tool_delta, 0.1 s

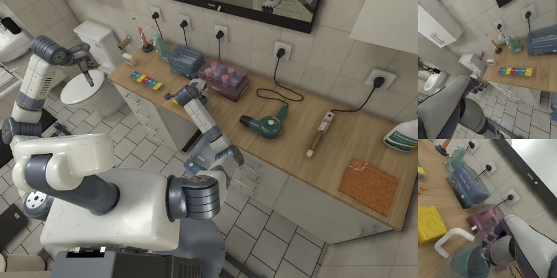R -147 799 757, 20 94 26, 9 -28 96, 0, tips 15 34 125, 17 52 126, 6 45 63, -10 43 56, -22 42 51. L -576 567 706, 0 100 0, 21 0 -98, 96, tips 15 12 123, 21 -106 124, 4 -106 125, -13 -107 122, -28 -104 102. Base. Camera 1756, -11 85 51, 99 13 0

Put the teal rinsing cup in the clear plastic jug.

R494509469500500500510t500495500i498510500m500499506r500497505l500498504 L500500500 B500500500
